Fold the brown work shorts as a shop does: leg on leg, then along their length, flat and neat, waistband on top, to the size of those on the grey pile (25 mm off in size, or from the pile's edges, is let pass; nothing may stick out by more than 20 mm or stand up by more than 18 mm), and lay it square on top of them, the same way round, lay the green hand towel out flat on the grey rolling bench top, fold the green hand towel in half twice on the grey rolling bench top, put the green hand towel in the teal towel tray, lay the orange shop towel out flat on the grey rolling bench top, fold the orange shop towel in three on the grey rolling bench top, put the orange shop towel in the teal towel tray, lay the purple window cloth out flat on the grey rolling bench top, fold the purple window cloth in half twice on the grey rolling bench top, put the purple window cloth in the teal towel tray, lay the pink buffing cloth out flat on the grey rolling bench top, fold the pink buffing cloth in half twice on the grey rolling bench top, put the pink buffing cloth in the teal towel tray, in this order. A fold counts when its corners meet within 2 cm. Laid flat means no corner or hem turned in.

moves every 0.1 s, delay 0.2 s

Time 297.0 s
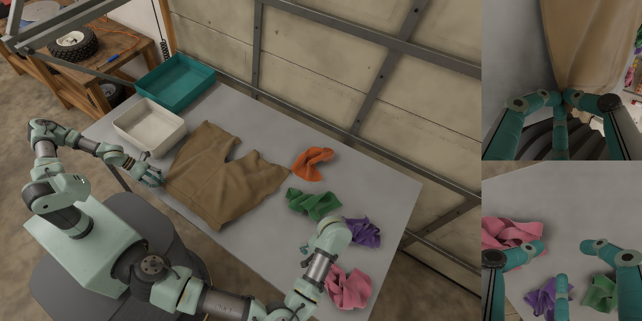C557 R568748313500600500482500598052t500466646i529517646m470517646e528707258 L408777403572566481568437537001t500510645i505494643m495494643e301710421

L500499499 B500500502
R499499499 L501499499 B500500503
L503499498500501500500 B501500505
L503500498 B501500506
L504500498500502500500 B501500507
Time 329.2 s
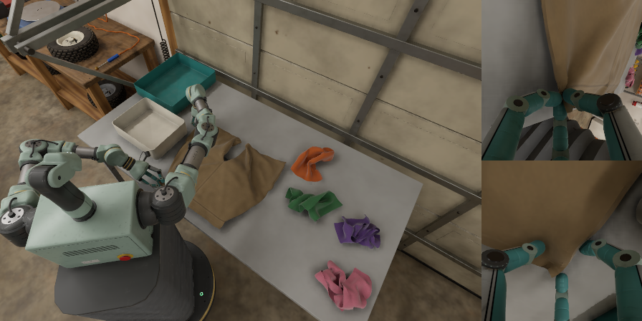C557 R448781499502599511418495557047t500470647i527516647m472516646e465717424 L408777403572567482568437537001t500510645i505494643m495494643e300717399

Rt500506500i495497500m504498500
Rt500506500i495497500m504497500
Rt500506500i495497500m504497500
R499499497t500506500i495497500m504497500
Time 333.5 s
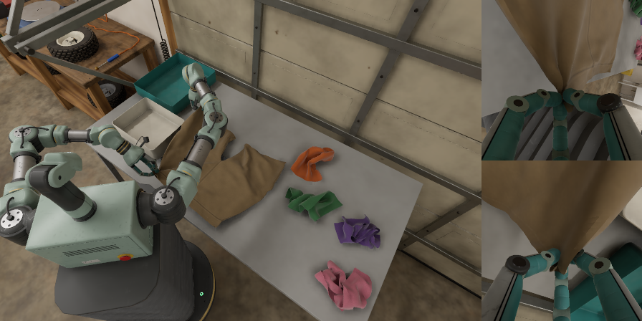C557 R450748496503599513417495556003t500490647i506505648m490505648e474698423 L405755405563573474577437508001t500510645i505494642m495494643e300699402

hold
hold
hold
hold
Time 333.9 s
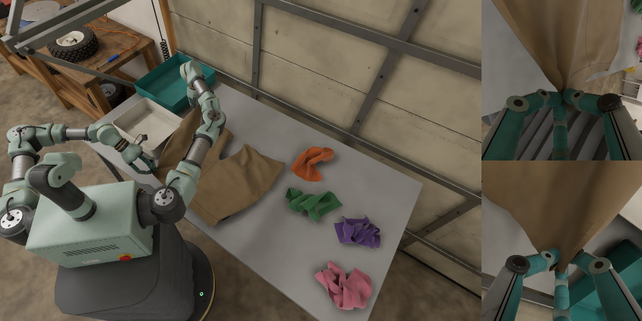C557 R449746496503599513418495556003t500490647i506505648m490505648e474698423 L404755406563574474577437507001t500510645i505494642m495494643e300699402

hold
hold
L498499498
hold
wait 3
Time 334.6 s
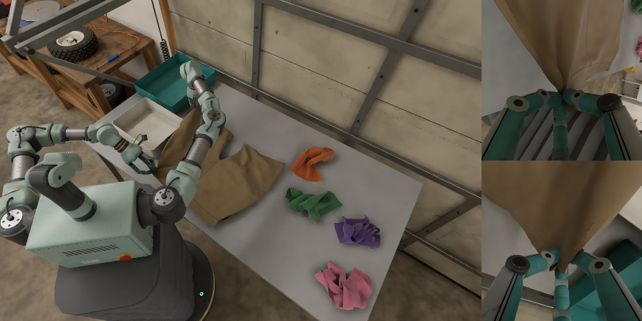C557 R449746496503599513418495556003t500490647i506505648m490505648e474698423 L403755406563574474577437507001t500510645i505494642m495494643e300699402

hold
R496498500 L496498501
R492498502502500499500 L492498503
R486497504503500499500 L487498506
R481497506504500499500 L484499508
R479497508504500500500 L481499511
R478497510504500500500 L480499512
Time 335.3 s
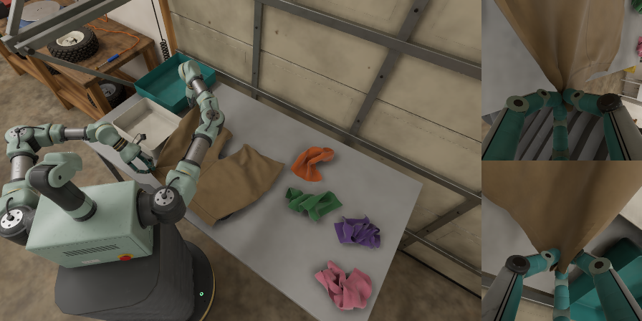C557 R446746498503599515418494556003t500490647i506505648m490505648e471698424 L401755407563574474577437507001t500510645i505494642m495494643e297699400

R477497511504500499500 L480498513
R476497511505501499500 L480498512
R477498510505501499500 L481499511
R479498509505500500500 L483500510
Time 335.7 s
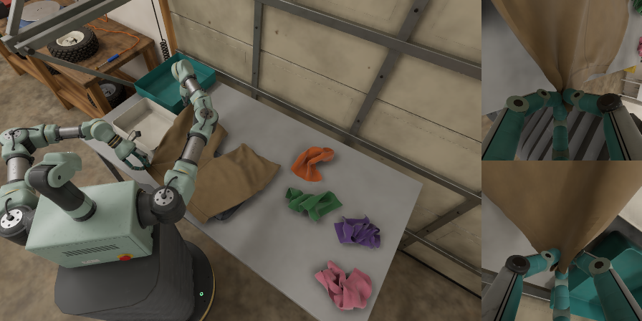C557 R439746502504598519418492556003t500490647i506505648m490505648e465698426 L394755412563573474577437507001t500510645i505494642m495494643e294700399

R482498506 L487500508
R488498504503500500500 L490500505
R493498501 L494499502
hold
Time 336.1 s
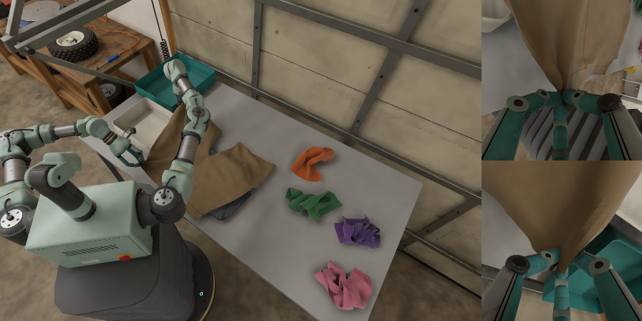C557 R431746506504597525418489556003t500490647i506505648m490505648e457698427 L388755416563573474577437507001t500510645i505494642m495494643e290700397

R499498498
hold
hold
hold
hold
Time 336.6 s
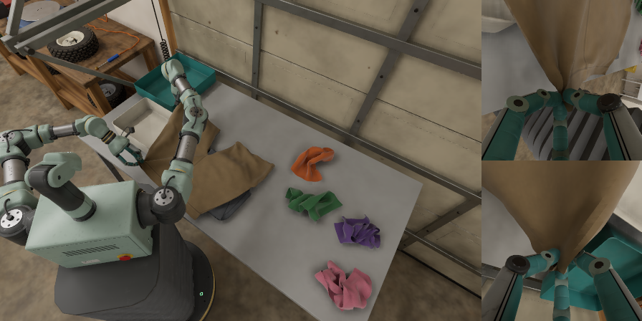C557 R430746507504596526418489556003t500490647i506505648m490505648e457698427 L387755417563574474577437507001t500510645i505494642m495494643e290700396

L500498499
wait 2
R503495495499500499500 L502497498502501501500
R507491492 L503495496503502503500
R513485487498500499500 L506491493504504505500
R519481483498500499500 L508489491505505507500
R523478481497500499500 L510487489506506509500
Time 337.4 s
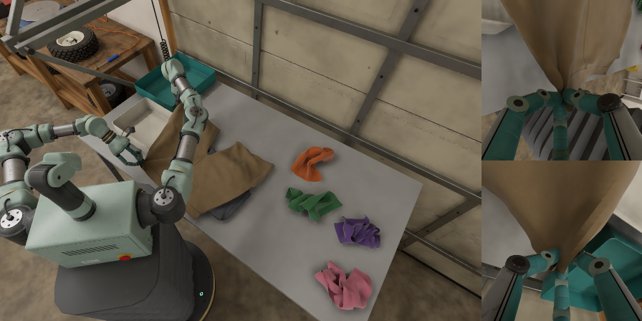C557 R431744505505597525418490556003t500490647i506505648m490505648e459696427 L388754416561575475578438504001t500510645i505494642m495494643e292698397

R526477479496500499500 L511486488507507510500
R525477478496500500500 L511486487507508510500
R525478477495500501500 L511488487507508510500
R524479478495500502500 L511489486507507510500
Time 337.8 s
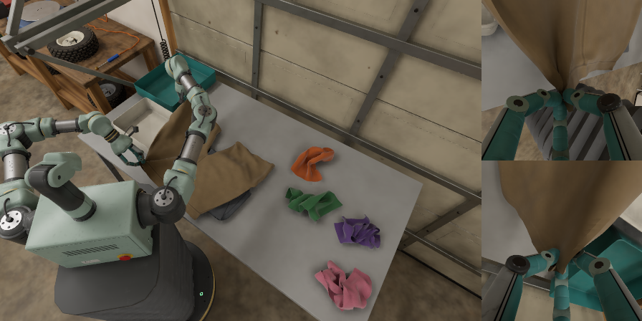C557 R440737499506597521418493556003t500490647i506505648m490505648e470692424 L391750413550583476585447493001t500510645i505494642m495494643e298688400

R525480479494500503500 L511490487508507510500e527471505
R525482479494500503500 L511491488507507509500
R523485480494500503500 L510493489506506508500
R518487482495500502500 L508494492505505506500
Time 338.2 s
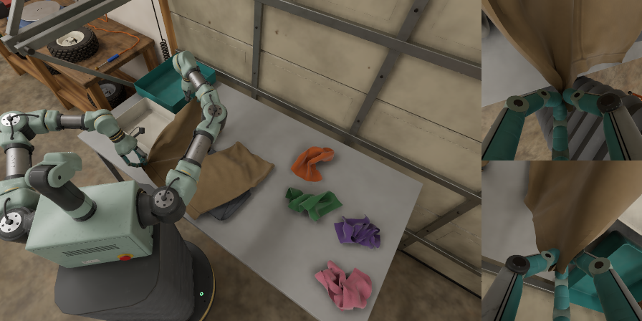C557 R449730492504599515418494557003t500490647i506505648m490505648e479687421 L395747409537591480589460481001t500510645i505494642m495494643e308677402

R512490486496500502500 L505496494504504505500
R506493491 L502497496
R502496495
hold
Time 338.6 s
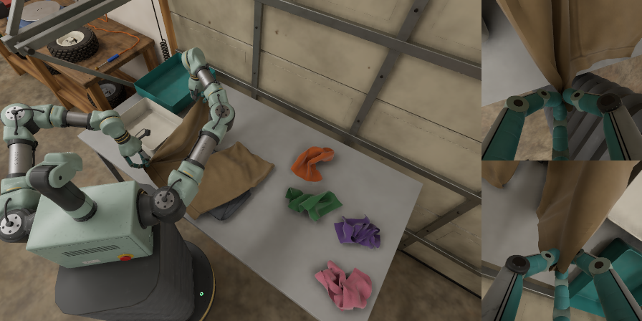C557 R456726486501600509418495557003t500490647i506505648m490505648e484685418 L398746407528595484591468473001t500510645i505494642m495494643e314672403

hold
hold
hold
hold
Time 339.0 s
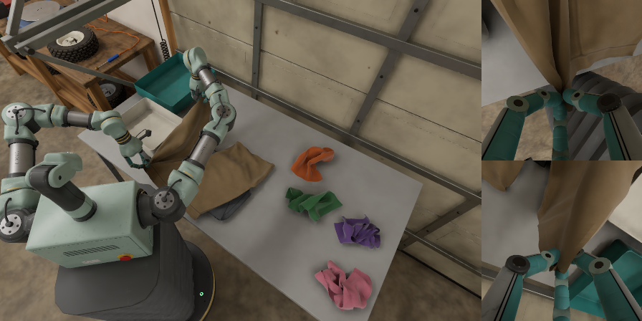C557 R456726486501600509418495557003t500490647i506505648m490505648e484685418 L398746406528595484591469473001t500510645i505494642m495494643e314672403

hold
B499499500
B495495500
B487486500
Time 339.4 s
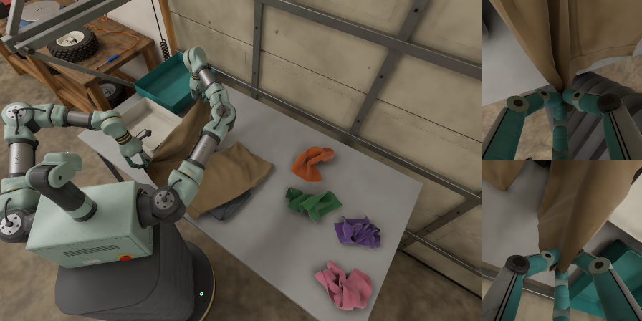C557 R456726485501600509418495557003t500490647i506505648m490505648e485685418 L398746406528595484591469473001t500510645i505494642m495494643e315672403

B477476501
B467467501
B460460500
B456455500
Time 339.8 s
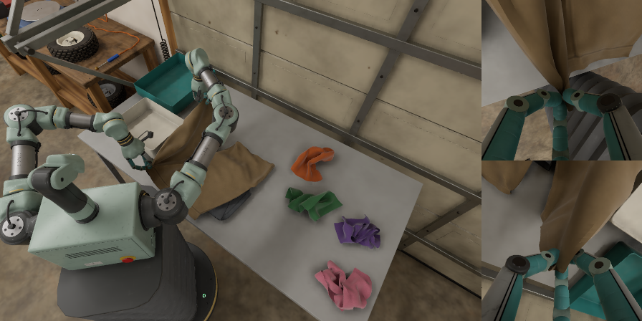C557 R462726481501600508418496557003t500490647i506505648m490505648e495685411 L404746402529594483591468473001t500510645i505494642m495494643e324672396

B455453501
B456454501
B459458500
B465464500
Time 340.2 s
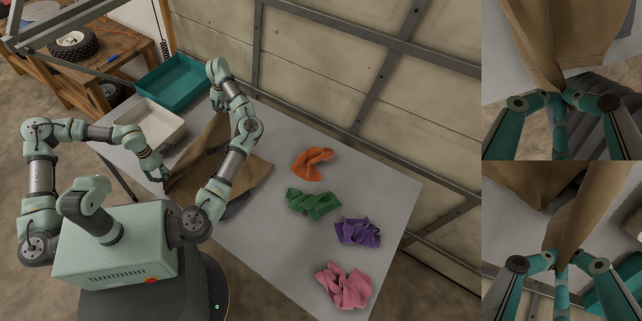C557 R485726465500600509418495557003t500490647i506505648m490505648e516685397 L427745386528595484591469473001t500510645i505494642m495494643e346672381

B473472500
B482482500
B492492500
hold
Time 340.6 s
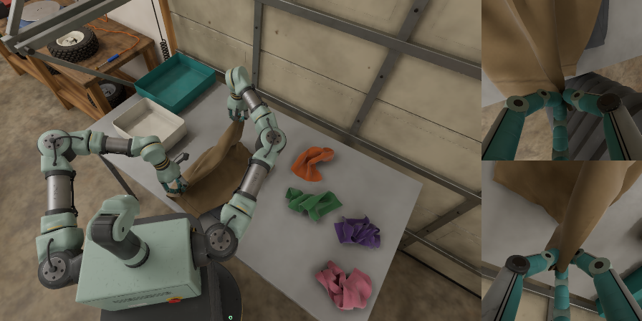C557 R501726454500600509418495557003t500490647i506505648m490505648e529685387 L443745375528595484591469473001t500510645i505494642m495494643e359673372

hold
hold
hold
hold
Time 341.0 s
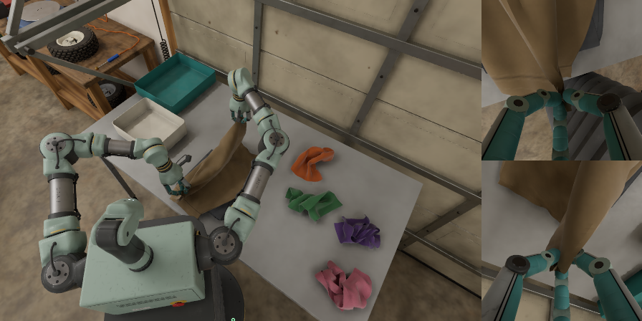C557 R500726455501600509418496557003t500490647i506505648m490505648e529685387 L442746376528594484591468474001t500510645i505494642m495494643e359673371

hold
hold
hold
R498499499 L498499499
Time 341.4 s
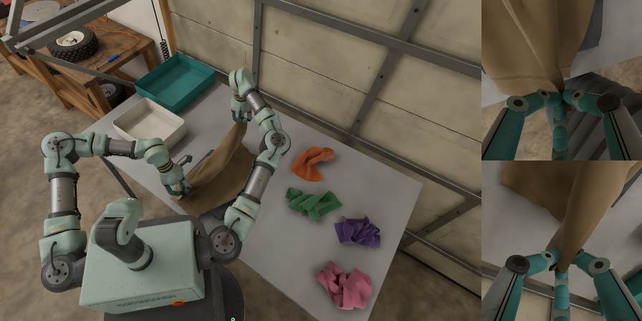C557 R502726454500600509418495557003t500490647i506505648m490505648e530685387 L444745374528595484591469473001t500510645i505494642m495494643e360672371

hold
hold
hold
hold
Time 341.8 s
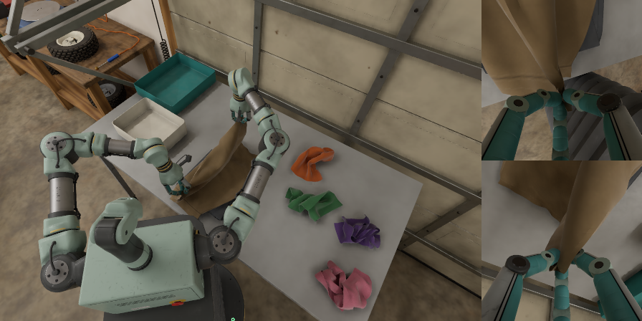C557 R501726454501600509418496557003t500490647i506505648m490505648e530685387 L443746375528595484591468473001t500510645i505494642m495494643e360672371

hold
hold
hold
hold
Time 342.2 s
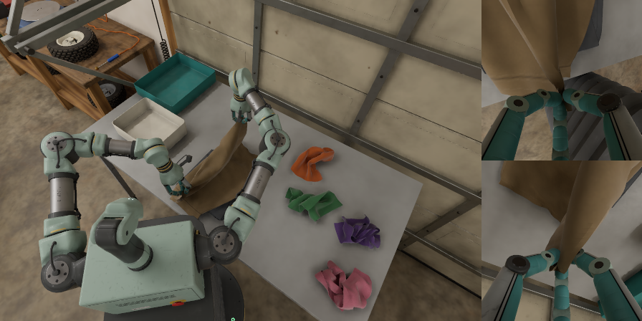C557 R501726454501600509418495557003t500490647i506505648m490505648e530685387 L444746375528595484591469473001t500510645i505494642m495494643e360672371

hold
R501502497500500501500 L500501498501501501500
R502507496500500502500 L501504497502502503500
R505514494499500504500 L503507495504504506500
R508517493499500506500 L505509493505505507500
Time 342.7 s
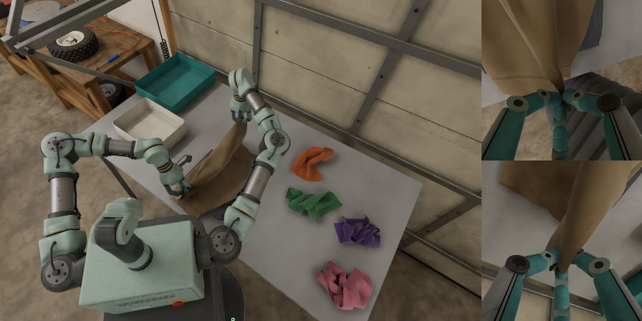C557 R501727454500600509418495557003t500490647i506505648m490505648e531686386 L444746375527595484591469473001t500510645i505494642m495494643e361672372

R514519488501500507500 L506509492506505508500
R520517485503500508500 L506509492505504507500
R523514481504500508500 L505508492505504507500
R524512479503500508500 L505507493505504507500
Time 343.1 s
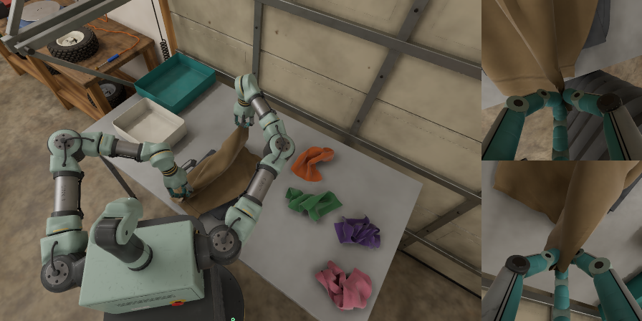C557 R504733452494599508418490557003t500490647i506505648m490505648e536691384 L445749373519597488592478467001t500510645i505494642m495494643e367670372

R523512479503500507500 L504507494505504506500
R523513481503500507500 L504507495504504506500
R522515482504500507500 L504508494504504506500
R520518482505500508500 L504509493505505507500
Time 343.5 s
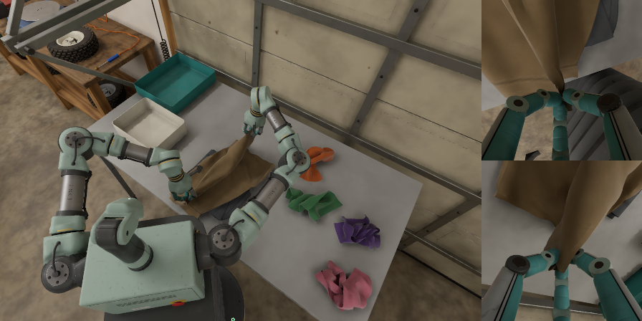C557 R514739445483598513420479556003t500490647i506505648m490505648e552700373 L447753371509599494591489460001t500510645i505494642m495494643e378667373

R519520482506500508500 L504510493505505507500
R518522483506500508500 L504511493505504506500
R516523485506500508500 L504511494504504506500
R514524487505500508500 L504511495504504506500
